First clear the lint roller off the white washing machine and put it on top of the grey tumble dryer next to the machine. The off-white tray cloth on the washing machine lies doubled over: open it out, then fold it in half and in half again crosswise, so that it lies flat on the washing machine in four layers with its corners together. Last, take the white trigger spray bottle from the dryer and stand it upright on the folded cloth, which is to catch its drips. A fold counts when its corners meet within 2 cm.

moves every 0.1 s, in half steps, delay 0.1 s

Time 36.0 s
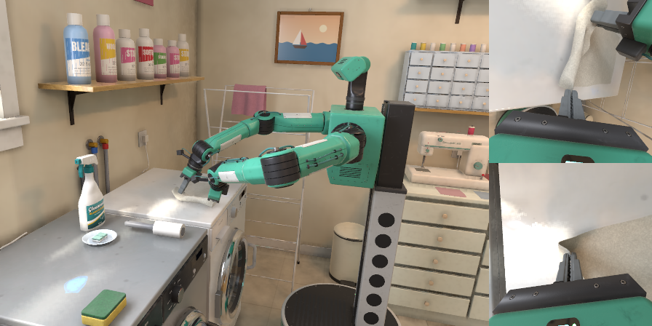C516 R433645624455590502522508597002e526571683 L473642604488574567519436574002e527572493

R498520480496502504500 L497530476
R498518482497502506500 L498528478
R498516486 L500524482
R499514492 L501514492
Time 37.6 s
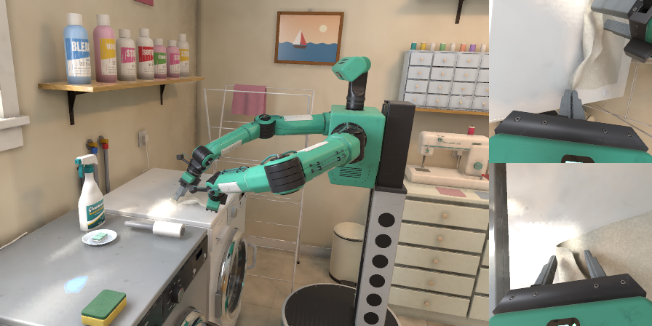C516 R432648619452588501522512597055e527575678 L471649599488572568519435573002e529576490

R511458511500500498500
R519450526501500492500
R525452544505500487504
R532468557506498479500
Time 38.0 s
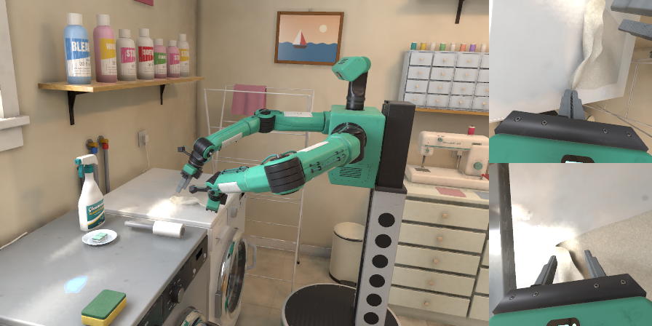C516 R435639622455589501523510597055e526569683 L471649599488572568519435573002e529576490

R537488564507498473500
R530498557507500475500
R522500540506500481500
R514500519503500490500
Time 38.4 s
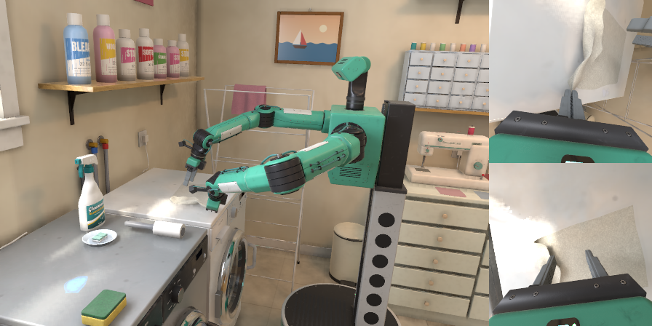C516 R441636635470595506523501597059e526565692 L471649599488573568519435573002e529576490

R507500507
hold
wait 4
R500500502
hold
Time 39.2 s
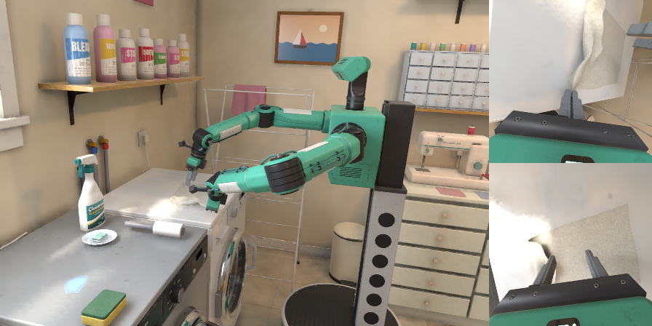C516 R442636636473596506523500597059e526565693 L471649599488573568519435573002e529576490

R502498502
hold
hold
R505500511496514496500e500500498 L502498504496500500518
R510502519491528495500 L505490511496500500538
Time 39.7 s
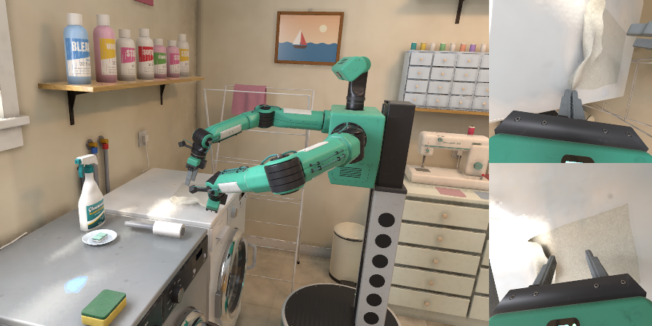C516 R442636636473596506523500597059e526565693 L471649599488573568519435573002e529576490

R511502523491534495500 L506488515
R510504521491534493500 L503492506
R510504517491534493500 L505478493e502486498
R512500521491534493500 L506456483498502500503e511478489
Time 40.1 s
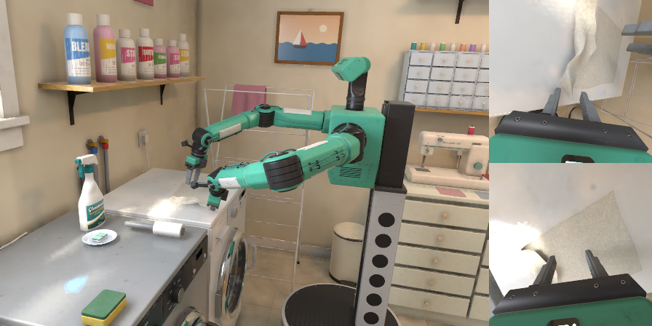C516 R444637641479598506545504589059e527565695 L472646602488573567519435574040e528575491

R515498523491534495500 L502444486496508502500
R515500523491534495500 L493450493492516505505
R511500523489532493500 L488468499489524507500
R510504521489532493500 L488486503485530510505
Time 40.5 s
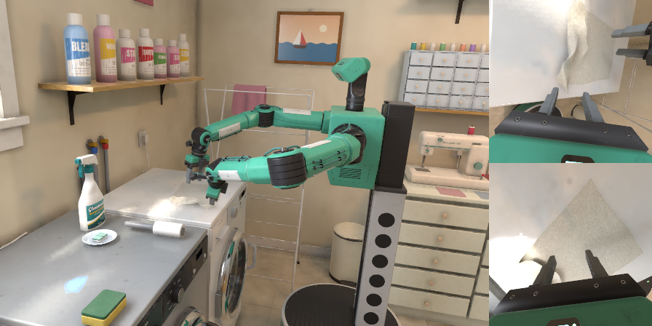C516 R446637645485599504567507574059e527565699 L472636598491575565524438575048e530571489

R510504521491534495500 L487492507485534510500
R512500521491534495500 L487492511485534510505
R512500521491534493500 L485496512483532512500
R512502519491534493500 L483496512483532512505
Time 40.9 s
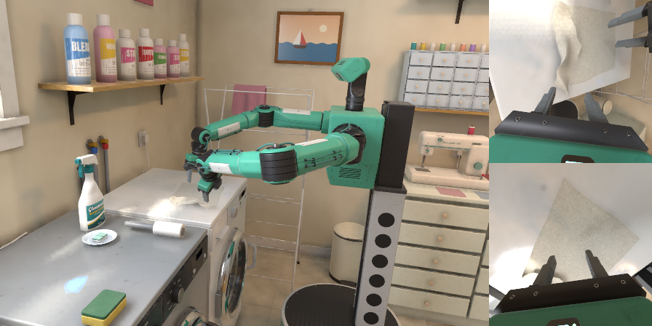C516 R448638649490600500584508554059e528566704 L468634600501582558547449572058e524570495

R510500521491534495500 L483496512485532510500e462490542
R510500521491532495500 L483496512485532510506e463488544
R510502521491532493500 L483496512483534510500
R512504519491534493500 L483498510483532510505
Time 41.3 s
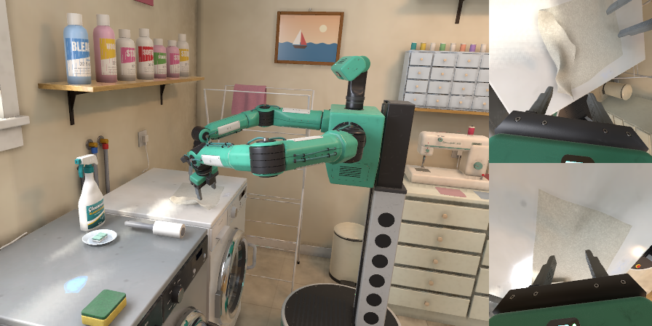C516 R449639653494600495595507530059e529566709 L464633602506588547568461563069e517567503

R510502519489534495500 L481494512485532512500
R510500521489534495500 L481494512485532512505
R510500521491532493500 L481494510483532510500
R510500519493530493500 L481494510483534510505e471482551
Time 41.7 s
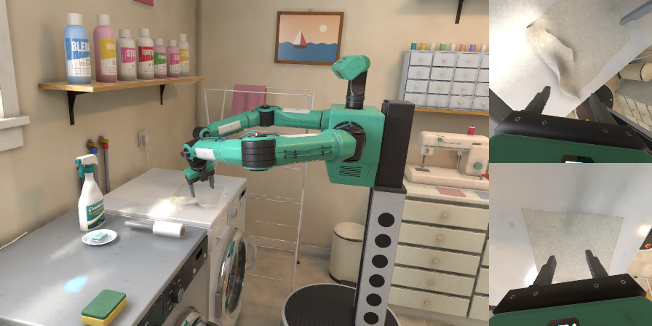C516 R451640657497599489600504504059e530567714 L460633604509593534584474548079e511566512

R507498511496518496500 L481494512485534512500
R504496504498506500500 L481494512485532512505
L481492510485532510500
L479494510483532510505
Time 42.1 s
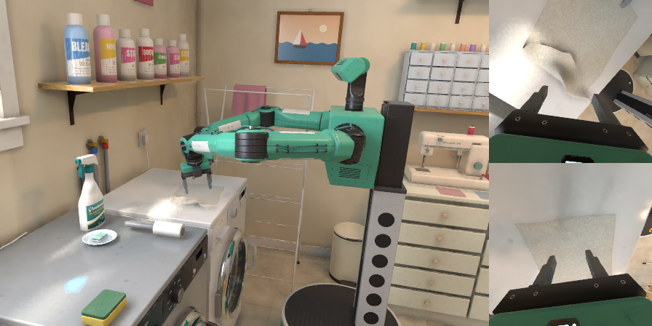C516 R452640660498599486599500489059e531568718 L455632607509597521595486527089e506562521

L479494510483532512500
L479494512485532512505
L481494510485532510500
L481494510485530510500e486488542
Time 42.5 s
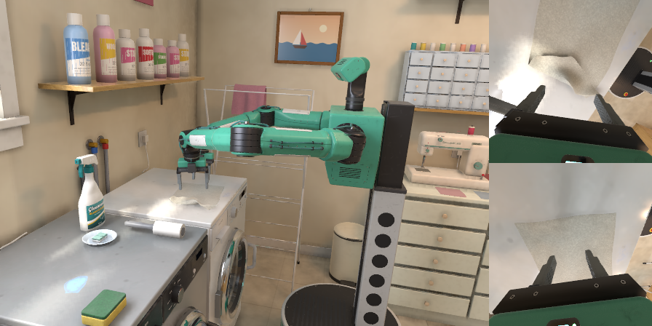C516 R452640660498599486599500489059e531568718 L450631609504600507600495503099e502560530

L489496507491516507500
hold
L504498500500500500500
hold
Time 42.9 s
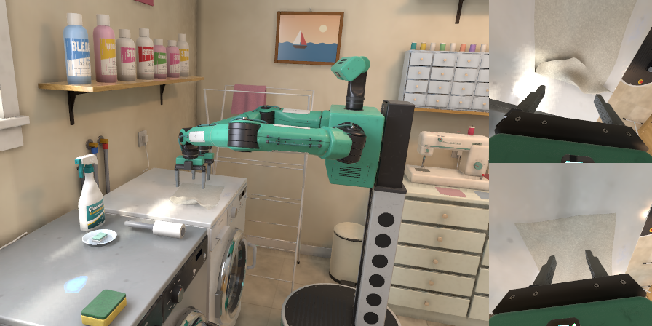C516 R452640660498599486599500489059e531568717 L447631610500600500599500490099e501558535

hold
hold
L502496504
hold
R504496502
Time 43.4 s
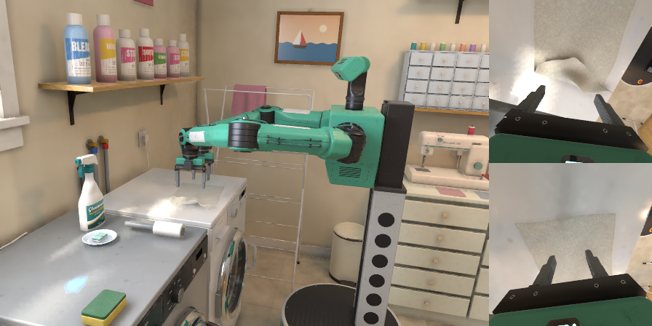C516 R452640660498599486599500489059e531568717 L447631610501600500599499490099e501558535

hold
hold
hold
R502510502 L504512520500500500497
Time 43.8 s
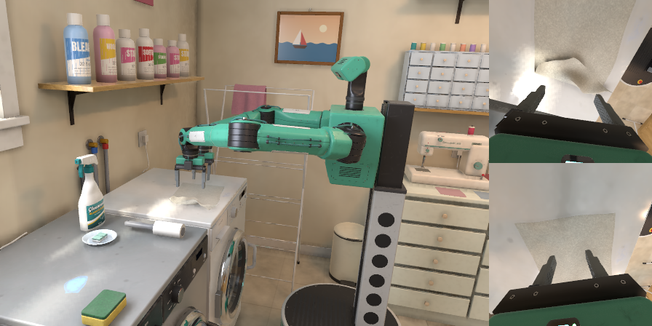C516 R452640660498599486599500489059e531568718 L447631610501600500599499490099e501558535

R502522502 L507526542500502502494
R502528502 L507540564
R500526502 L508546576e482524570
R502524500500500500500 L510546569
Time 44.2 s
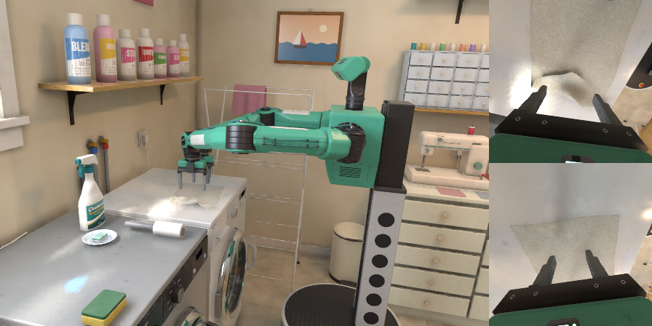C516 R452645660498599486599500489059e531570717 L448638620500600500599500489093e498562541

R502520502 L508540551
R502518500 L505536530
R504520500 L506532513500500502497
R504520500 L502530504
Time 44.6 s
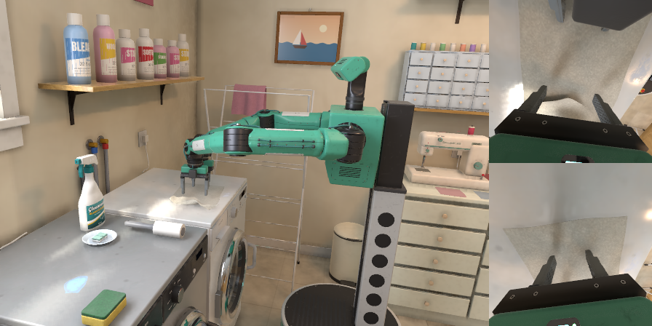C516 R452650660498599486599500489059e531573716 L449647630500600500599500489093e496566552

R502516500 L502528500500500500500
L502516500
R502510500
hold
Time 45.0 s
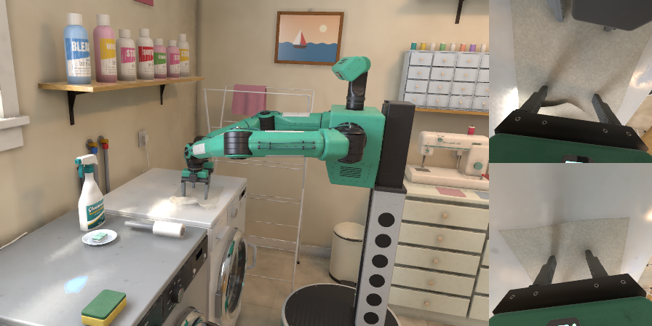C516 R452651660498599486599500489059e530575715 L449651630500600500599500489090e496570553

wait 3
L502502500
L502500496
L500498482
L498498466
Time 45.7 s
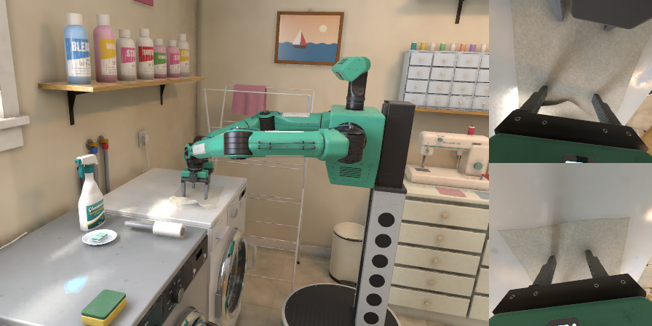C516 R452651660499599486599500489059e530575715 L449651630500600500599500489090e496570553

L497498456e503496470
L497498456e505496473
L497500456e507500469
R502510502 L497498456e507500471
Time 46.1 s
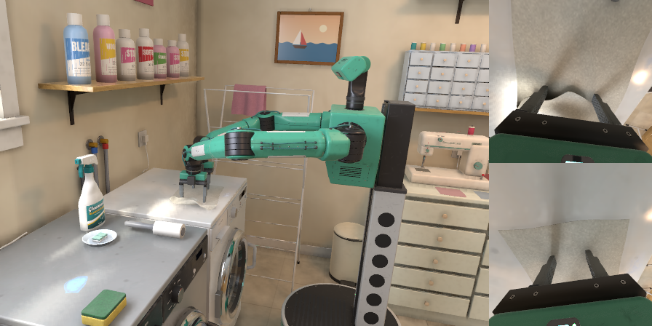C516 R452651660499599486599500489059e530575715 L448651621500600500599500489090e497569546

L495498456e509498469
L497500456e507498473
L497500458
L497498458
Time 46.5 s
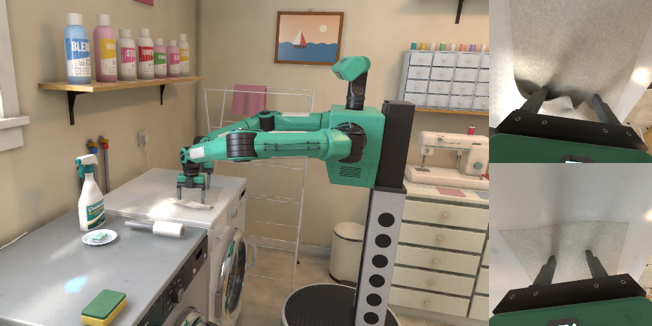C516 R452651660499599486599500489059e530575715 L447651611500600500599500489090e499568539

L498500460
L498500466
L500500480
hold
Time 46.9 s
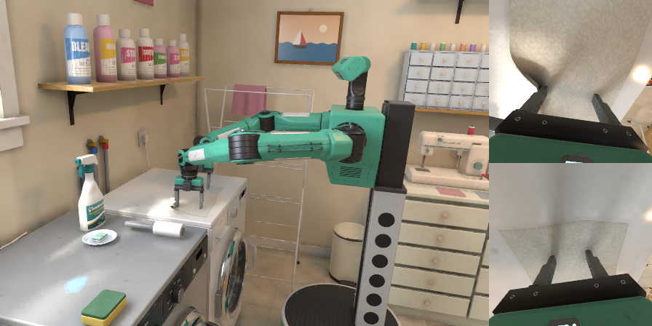C516 R452651660499599486599500489059e530575715 L446651603500600500599500489090e501568532

hold
hold
hold
hold
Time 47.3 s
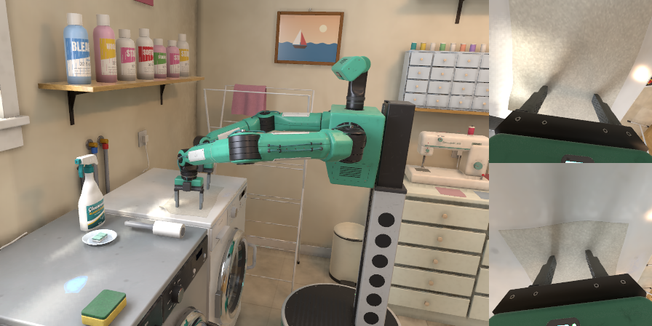C516 R452651660499599486599500489059e530575715 L446651603500600500599500489090e501568531

hold
L484498498
L467498494
L463498490
L464498486
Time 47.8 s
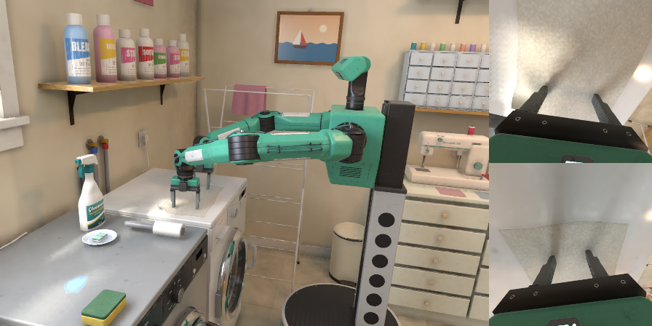C516 R452651660499599486599500489059e530575715 L441651602500600500599500489090e501569533

L469498477
L475498471
L478498466e500500498
L480500464
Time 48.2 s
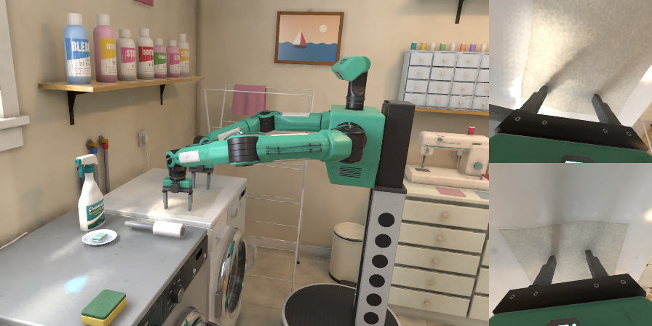C516 R452651660499599486599500489059e530575715 L435651596500600500599500489090e500570534

L482498464
L482498464
L484492466
L489482471500500500497
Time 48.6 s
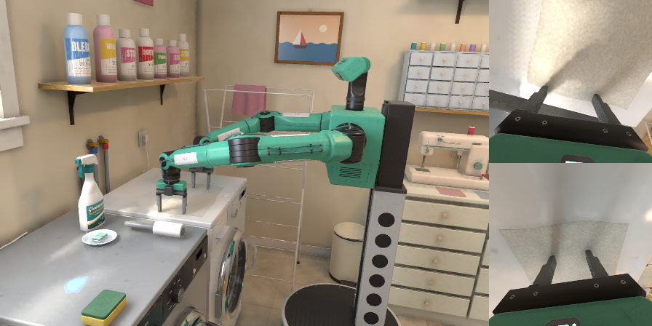C516 R452651660499599486599500489059e530575715 L430651588500600500599500489090e501570532

L501464488
R502508500500500500503 L517452508500500500490e503472494
R502496500 L536456534
R500484500 L546470555500500500491
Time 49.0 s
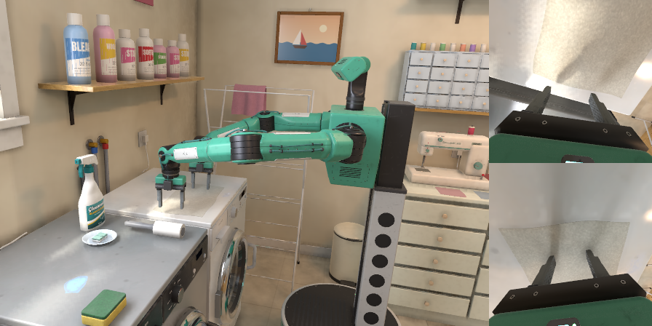C516 R452651660499599486599499489062e530575715 L431643587500600501599500489077e502567529

R498468498 L551478563
R500460498 L551478561500500500496
R502466498 L544480550e494490517
R500474500 L530486537e494488519
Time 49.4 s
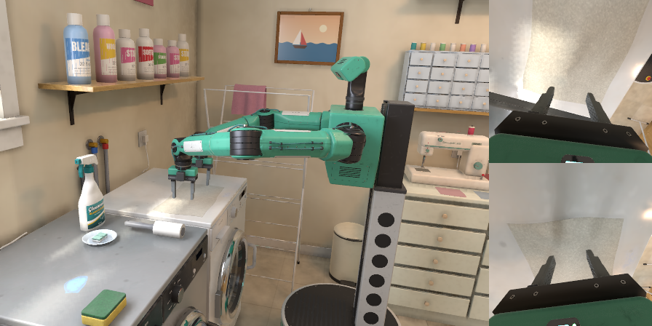C516 R451645659499599486599500489062e530572715 L442638599500600500599501489064e502563529

R500484500 L516494520e496494515
Le497502508
hold
hold
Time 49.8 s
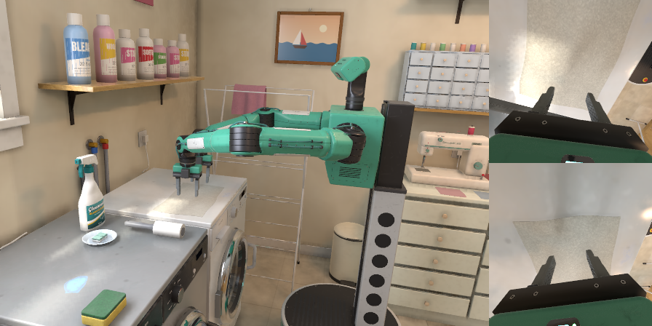C516 R451643659499599486599500489062e530570715 L445637603500600500599500489064e502561530

hold
hold
R502504496510508499500 L493514509498504500497
R501512490518514498497 L485530514498510500496
R500516486518512498500 L483536514500512500500
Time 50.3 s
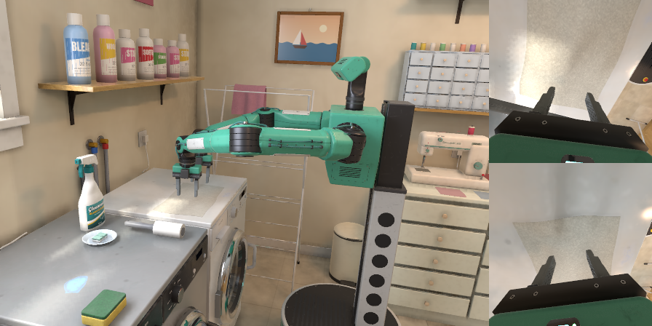C516 R451643659499599489599499487062e530570713 L444638603500600500599500487061e501562532

R503518490514508498500 L487534511500510500500
R506522495508504501500 L495530509
R504524500 L500528504
R504524502500500500500 L502526502
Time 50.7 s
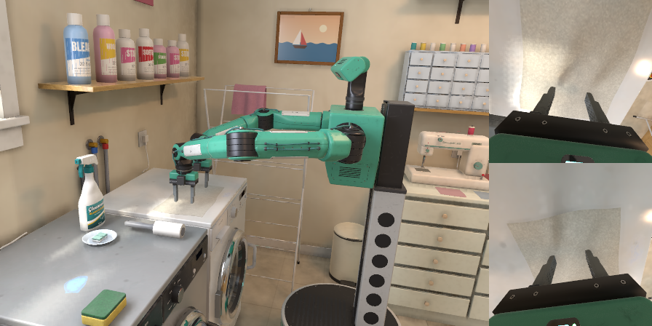C516 R451648656500600500598500480059e528571706 L441646606501600500598499481060e500567536

R502520502 L502524500
R502512500 L502514500
hold
hold
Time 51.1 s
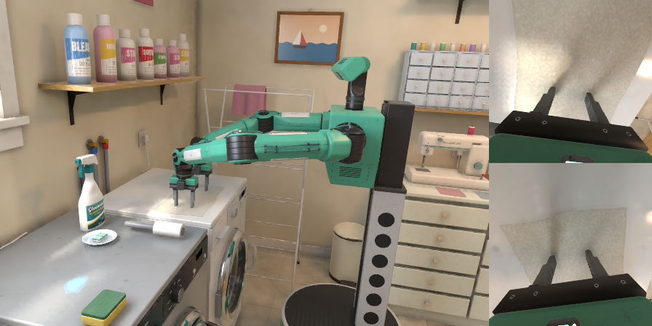C516 R451652656500600500598500480059e528573705 L441651606500600500598500481060e499569537

R502504502500500500490 L502504500498500500490
hold
L504504500500500500500
hold
